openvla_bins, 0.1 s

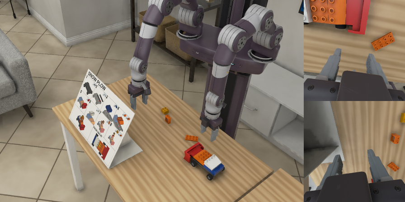R -61 14 1517, -1 77 63, 78 -39 49, 56. L 268 158 1496, -2 77 64, -58 -52 62, 56. Base. Camera 1159, 1 -77 -63

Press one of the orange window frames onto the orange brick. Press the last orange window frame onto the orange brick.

115 117 142 128 117 118 152 113 119 138 128 128 128 153 128 128 128
